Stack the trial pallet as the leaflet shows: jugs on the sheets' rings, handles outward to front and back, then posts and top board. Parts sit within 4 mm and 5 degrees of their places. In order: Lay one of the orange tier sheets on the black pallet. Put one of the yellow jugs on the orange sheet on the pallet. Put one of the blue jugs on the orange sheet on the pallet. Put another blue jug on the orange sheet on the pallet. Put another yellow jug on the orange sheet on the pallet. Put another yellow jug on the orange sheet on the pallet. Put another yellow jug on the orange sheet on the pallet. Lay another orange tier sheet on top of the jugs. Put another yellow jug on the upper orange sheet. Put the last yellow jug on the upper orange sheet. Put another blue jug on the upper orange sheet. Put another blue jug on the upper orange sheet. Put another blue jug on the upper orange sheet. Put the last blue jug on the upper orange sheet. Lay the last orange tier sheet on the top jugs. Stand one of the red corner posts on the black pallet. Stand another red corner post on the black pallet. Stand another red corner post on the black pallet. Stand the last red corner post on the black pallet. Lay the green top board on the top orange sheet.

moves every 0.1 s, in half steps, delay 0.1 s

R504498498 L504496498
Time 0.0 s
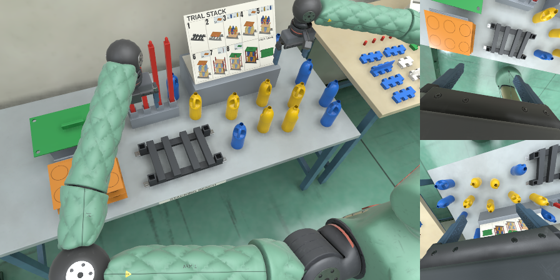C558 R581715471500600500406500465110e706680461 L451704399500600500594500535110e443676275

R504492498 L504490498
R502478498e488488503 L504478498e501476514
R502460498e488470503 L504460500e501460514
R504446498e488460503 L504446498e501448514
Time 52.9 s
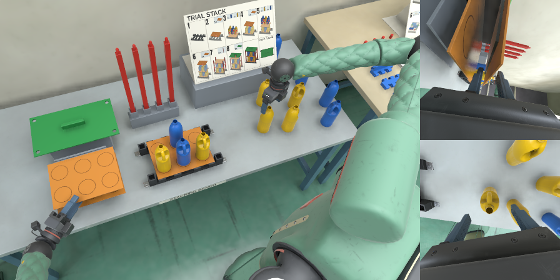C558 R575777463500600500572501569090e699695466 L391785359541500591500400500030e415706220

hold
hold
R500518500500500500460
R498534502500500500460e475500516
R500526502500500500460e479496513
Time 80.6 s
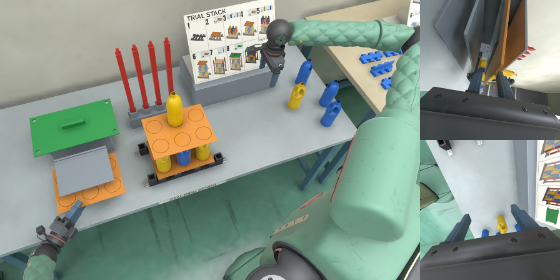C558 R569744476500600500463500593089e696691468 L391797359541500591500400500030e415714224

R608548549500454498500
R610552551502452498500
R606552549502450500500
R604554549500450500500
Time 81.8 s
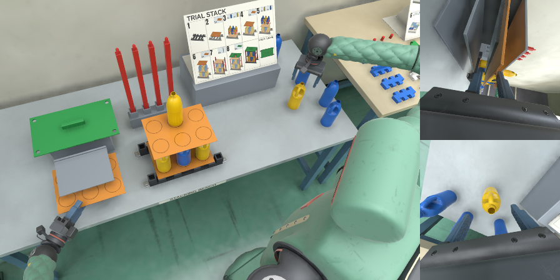C558 R616777500500600500409500542089e727697442 L391796359541500591500400500030e415714224

hold
hold
R500498498
R498496498
R496496496
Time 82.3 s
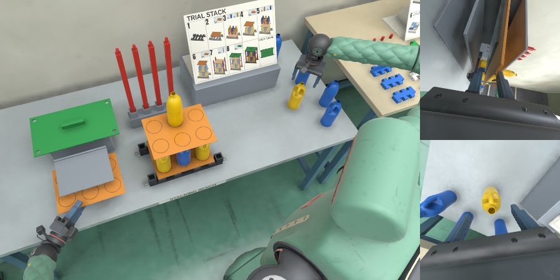C558 R616777499500600500409500542089e727697442 L391797359541500591500400500030e415714224

hold
hold
hold
R498516498500498500460
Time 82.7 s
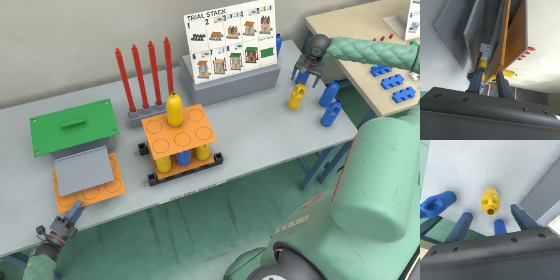C558 R616777499500600500409500542089e727697443 L391797359541500591500400500030e415714224

R494532498500498500460
R496524498500500500460
R498508500500500500460
R500496498500500500460
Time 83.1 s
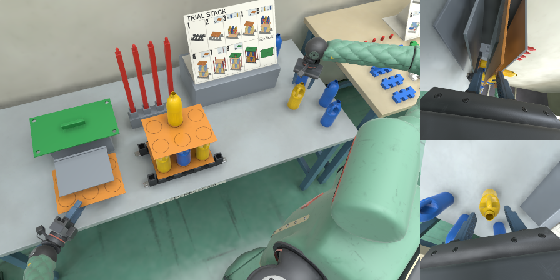C558 R615782499500600500409500541051e725697444 L391797359541500591500400500030e415714224

R500496496500500500460
R500496498500500500469
hold
hold
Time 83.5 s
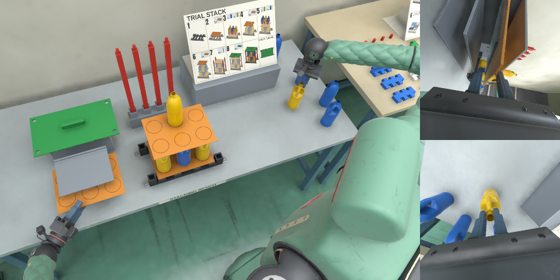C558 R615782499500600500409500541016e725697445 L391796359541500591500400500030e415714224

R502494498
R500478496
R496460494
R475440482502494500500
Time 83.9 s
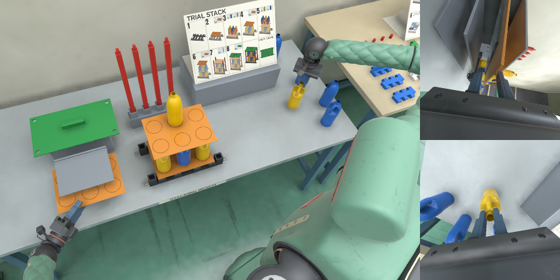C558 R615780499500600499409500541017e725697444 L391797359541500591500400500030e415714224

R450428467500488500500
R425426453500484500500
R410432444500480500500
R402438438500478500500
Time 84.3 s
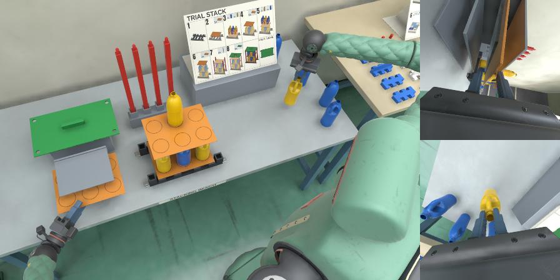C558 R603765492500600500405500533017e720696450 L391797359541500591500400500030e415714224

R399442435498476500500
R401444434500476500500e418488564 Le499504508
R403444434500474500500e414482562
R403442432500472500500e404480565
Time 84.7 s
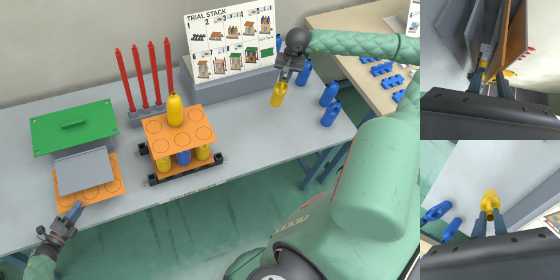C558 R584755480500600500402500518017e709695459 L391797359541500591500400500030e415714224

R405444434498472500500e402478561
R405442434498470502500
R407442434500470502500
R407442430500472500500
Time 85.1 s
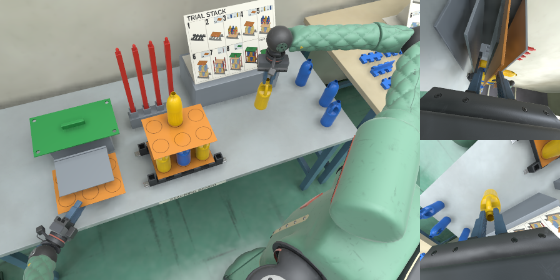C558 R563743467500600500400500497017e690690471 L391797359541500591500400500030e415714224

R409444432500476500500e381470546
R403446430500476500500e373466543
R401450430500478500500e364462535
R403456430498480500500
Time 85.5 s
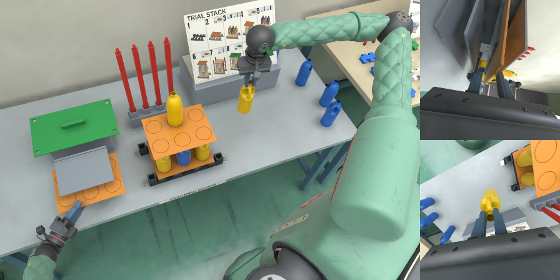C558 R543731452500600501403500477017e666683480 L391796359541500591500400500030e415713224

R401456430498482502500
R399458431500482502500e359470513
R399462431500484502500e354468504
R399466431500484500500e358470497
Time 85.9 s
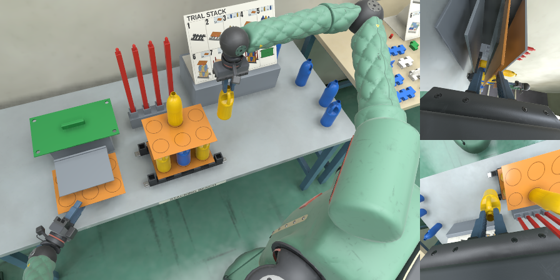C558 R521723437500600500407500464017e638676485 L391797359541500591500400500030e415714223

R397472429500484502500e357482492
R397480431500486502500e359486483
R399490433498488502500e362492477
R414506442500488502500e382502478
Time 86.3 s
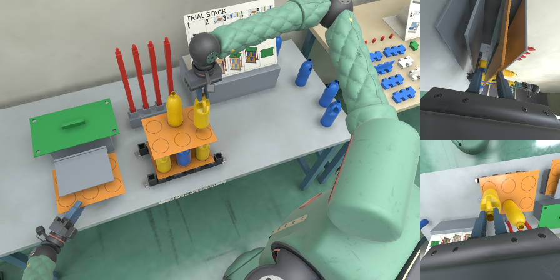C558 R499717422500600500411501454017e609670483 L391797359541500591500400500030e415714223

R435524454500490502500e411514482
R466532474
R489530491
R502518500
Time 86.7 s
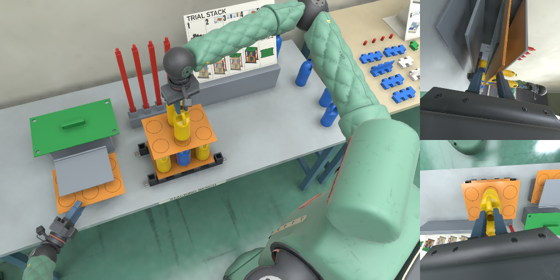C558 R483722412500600500415500448017e591671479 L391797359541500591500400500030e415714223

hold
R502498500
hold
hold
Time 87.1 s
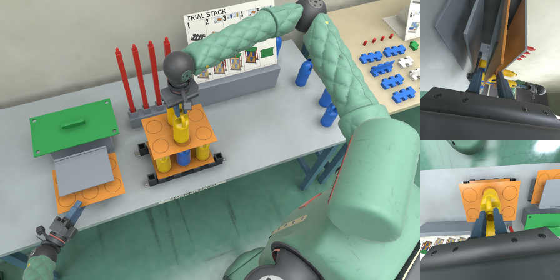C558 R483724412500600500414500448017e590672479 L391797359541500591500400500030e415714223

hold
R506498502
R508498501
hold
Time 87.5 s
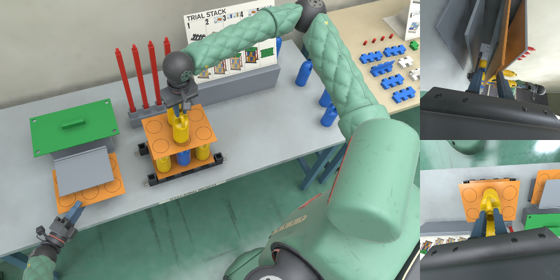C558 R483724412500600500414500448016e591672479 L391797359541500591500400500030e415714223

hold
hold
R506504500500514500500
R508510497500528500500
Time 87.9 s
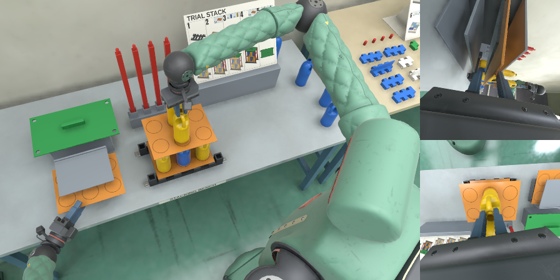C558 R483724412500600500414500449017e591672479 L391797359541500591500400500030e415714223

R506512498500528500500
R506510498500518500500
R504506498500510500500
hold
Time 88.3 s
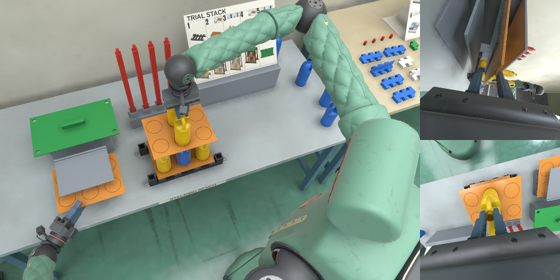C558 R484727412500600500406500465017e591673480 L391797359541500591500400500030e415714223

hold
hold
R504498500500500502540
R504498500500500502540
R504498500500500500540
